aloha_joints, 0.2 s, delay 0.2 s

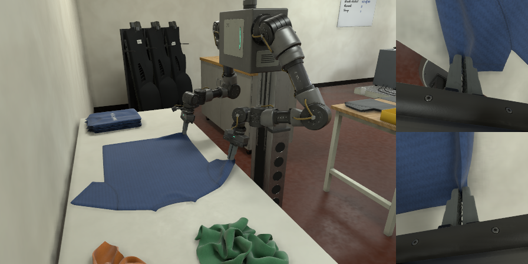R joints -16 8 -11 113 -16 -82 29, 338 -218 838, 22 0 -97, 1 -100 0, 4. L joints -18 36 -43 126 -1 -79 81, 236 222 858, 24 -1 -97, 44 -89 12, 4. Torso joints 928. Base. Camera 746 1288 1446, -29 -88 -36, -95 32 -2
[-0.312, 0.621, -0.752, 2.197, -0.015, -1.384, 1.419, 0.04, -0.279, 0.146, -0.192, 1.967, -0.277, -1.440, 0.505, 0.04, 0.928, 0.000, 0.000, 0.000]

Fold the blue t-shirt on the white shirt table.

[-0.453, 0.204, -0.242, 2.277, -0.124, -1.583, 0.841, 0.05, -0.226, 0.021, -0.075, 1.987, -0.316, -1.594, 0.384, 0.00, 0.930, 0.000, 0.000, 0.000]
